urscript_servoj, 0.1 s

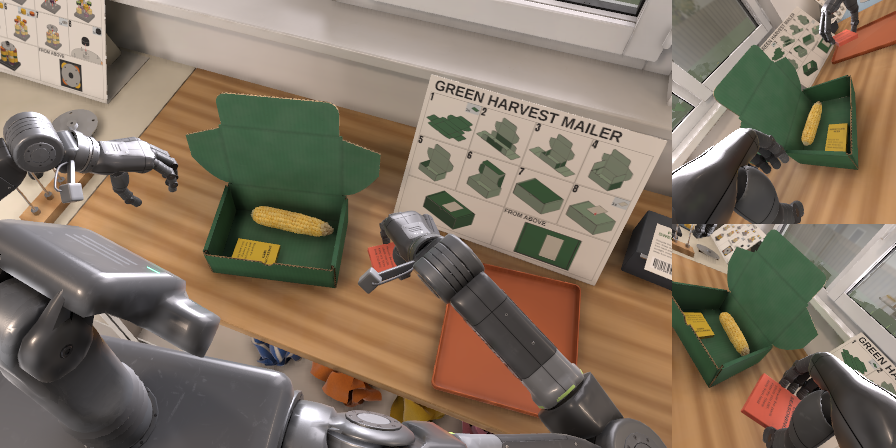R joints 32 63 -31 133 52 -64 29, 417 -207 921, 15 8 -99, 87 46 17, 50, tips 15 12 124, 21 77 125, 4 77 125, -13 77 121, -27 88 110. L joints 50 66 -39 117 85 -64 -8, 442 238 952, 6 -6 -100, -65 75 -9, 50, tips 15 -14 124, 21 -80 126, 4 -79 125, -13 -80 121, -28 -82 110. Torso joints 267. Base. Camera -73 -234 1728, 54 14 -83, 21 -98 -3
servoj([0.5669, 1.1049, -0.5434, 2.3281, 0.9050, -1.1184, 0.5056]) # right
rq_move(123) # right
set_thumb([0.015, 0.012, 0.124]) # right
set_index([0.021, 0.077, 0.125]) # right
set_middle([0.004, 0.077, 0.125]) # right
set_ring([-0.013, 0.077, 0.121]) # right
set_little([-0.027, 0.088, 0.110]) # right
servoj([0.8782, 1.1599, -0.6879, 2.0391, 1.4852, -1.1154, -0.1371]) # left
rq_move(122) # left
set_thumb([0.015, -0.014, 0.124]) # left
set_index([0.021, -0.080, 0.126]) # left
set_middle([0.004, -0.079, 0.125]) # left
set_ring([-0.013, -0.080, 0.121]) # left
set_little([-0.028, -0.082, 0.110]) # left
set_torso([0.267])
set_base([0.000, 0.000, 0.0000])

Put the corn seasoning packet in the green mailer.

servoj([0.6698, 0.8299, -0.6704, 2.3375, 0.6013, -1.3796, 0.7069]) # right
rq_move(161) # right
set_thumb([0.015, 0.034, 0.121]) # right
set_index([0.020, 0.066, 0.124]) # right
set_middle([0.004, 0.071, 0.124]) # right
set_ring([-0.012, 0.074, 0.121]) # right
set_little([-0.027, 0.089, 0.110]) # right
servoj([0.8771, 1.1605, -0.6877, 2.0387, 1.4859, -1.1142, -0.1379]) # left
rq_move(121) # left
set_little([-0.028, -0.082, 0.109]) # left
set_base([0.000, 0.000, 0.0006])
